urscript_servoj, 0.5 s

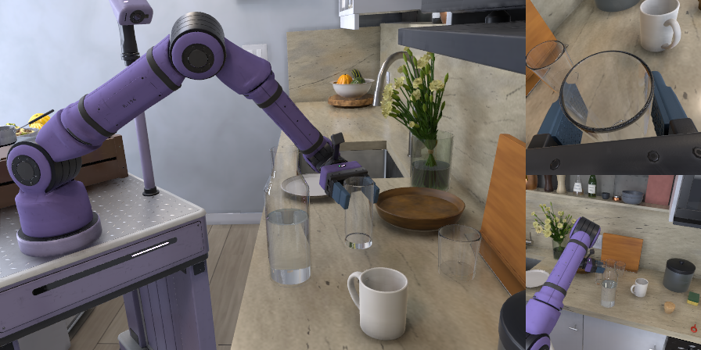R joints -37 55 30 94 74 -88 140, 759 424 143, 90 -33 -27, -34 -94 1, 62. Camera 1348 -311 511, -74 59 -31, 64 77 -6
servoj([-0.6449, 0.9514, 0.5242, 1.6428, 1.2925, -1.5433, 2.4379])
rq_move(87)

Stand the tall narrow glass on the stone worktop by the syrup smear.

servoj([-0.6370, 0.9003, 0.5367, 1.6465, 1.3151, -1.5393, 2.3951])
rq_move(113)
